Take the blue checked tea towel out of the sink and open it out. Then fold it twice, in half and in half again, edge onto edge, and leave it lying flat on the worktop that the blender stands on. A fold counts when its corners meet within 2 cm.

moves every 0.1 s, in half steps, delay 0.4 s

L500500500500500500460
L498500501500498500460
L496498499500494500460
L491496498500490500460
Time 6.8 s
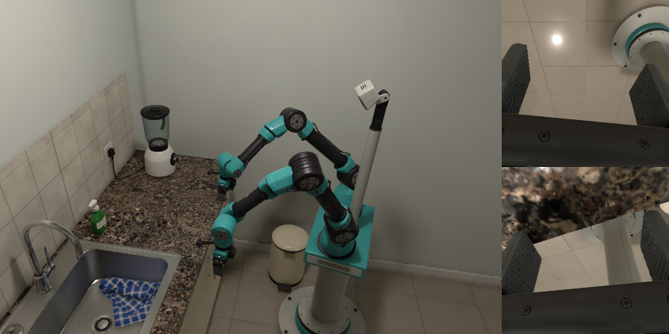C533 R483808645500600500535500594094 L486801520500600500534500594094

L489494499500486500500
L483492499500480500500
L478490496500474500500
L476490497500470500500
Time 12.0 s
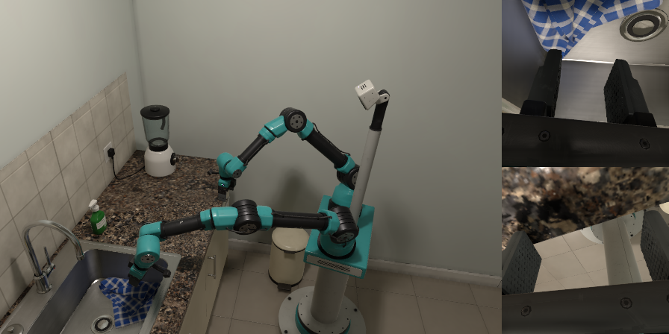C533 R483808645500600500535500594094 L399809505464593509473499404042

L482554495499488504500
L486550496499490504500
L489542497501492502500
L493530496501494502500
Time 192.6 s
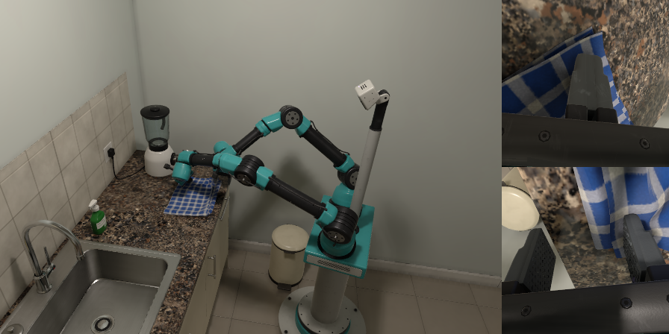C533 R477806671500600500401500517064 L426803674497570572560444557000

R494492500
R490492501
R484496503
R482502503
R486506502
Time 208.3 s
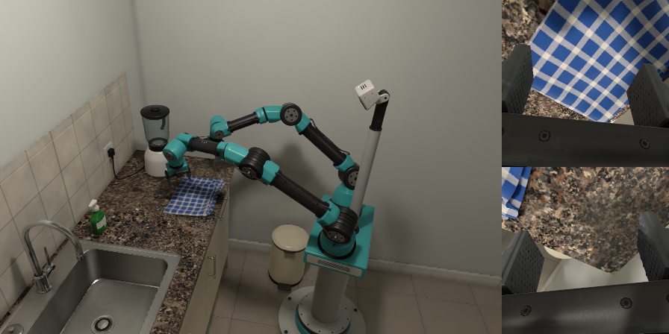C533 R462783697488599497446496584088 L425777634502597525592489537088

hold
hold
hold
hold
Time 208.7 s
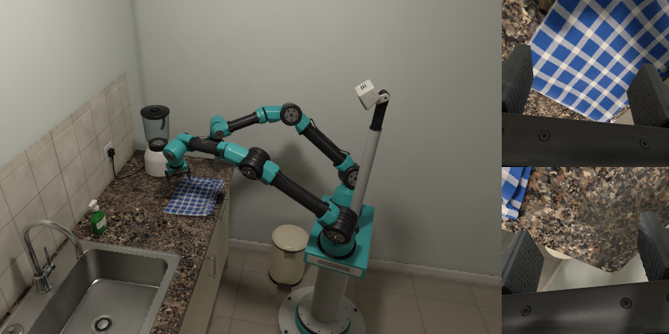C533 R462783697488599497447496584088 L425777634502597525592489537088

hold
hold
hold
hold
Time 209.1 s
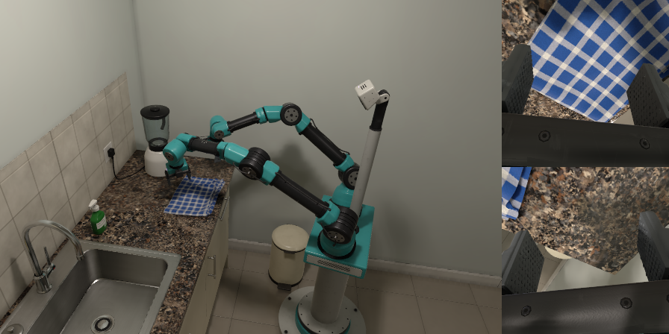C533 R462783697488599497447496584088 L425777634502597525592489537088

done
